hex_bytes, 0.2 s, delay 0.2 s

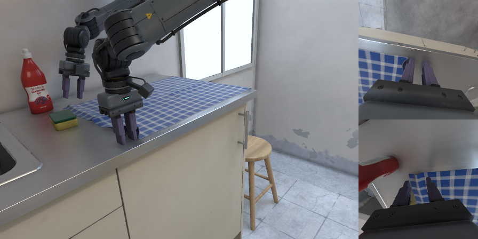R -415 247 908, -21 96 -21, 68 29 68, 42. L -153 276 578, 0 100 0, -70 0 -71, 23. Base. Camera 1203, -2 38 93, 100 7 0

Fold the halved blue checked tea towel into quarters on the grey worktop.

8027DF7497988058007BD7F877F6A87F77FD80086E800800800
